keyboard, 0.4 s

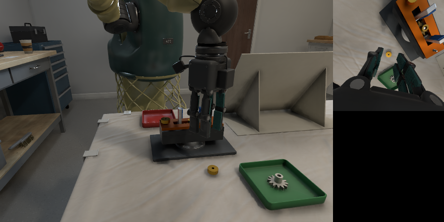R 90 201 420, 0 100 0, 71 0 70, 38. Base. Camera 334, 0 37 93, 100 1 0

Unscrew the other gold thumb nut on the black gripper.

> a14 r10 w8 e16
